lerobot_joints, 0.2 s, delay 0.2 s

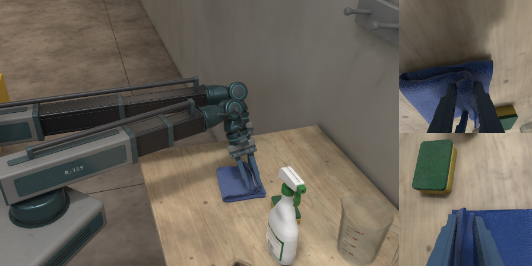R joints 30 90 86 -31 -86 -62, 501 -574 40, -20 -47 -86, -57 77 -29, 24. L joints -45 215 237 30 -90 -102, 575 -512 38, -35 -35 -87, 58 -81 9, 24. Torso joints 657. Camera -426 -913 880, 72 41 -56, 49 -87 -1
{"right_j1.pos": 30.3, "right_j2.pos": 89.7, "right_j3.pos": 85.8, "right_j4.pos": -30.6, "right_j5.pos": -86.3, "right_j6.pos": -62.2, "right_grip.pos": 30, "left_j1.pos": -44.5, "left_j2.pos": 214.6, "left_j3.pos": 236.9, "left_j4.pos": 29.8, "left_j5.pos": -90.3, "left_j6.pos": -101.5, "left_grip.pos": 30, "t1.pos": 656.8}

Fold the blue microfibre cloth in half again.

{"right_j1.pos": 30.1, "right_j2.pos": 89.3, "right_j3.pos": 85.5, "right_j4.pos": -30.9, "right_j5.pos": -86.4, "right_j6.pos": -62.0, "right_grip.pos": 30, "left_j1.pos": -44.4, "left_j2.pos": 214.2, "left_j3.pos": 236.6, "left_j4.pos": 30.2, "left_j5.pos": -90.4, "left_j6.pos": -101.6, "left_grip.pos": 30, "t1.pos": 695.3}
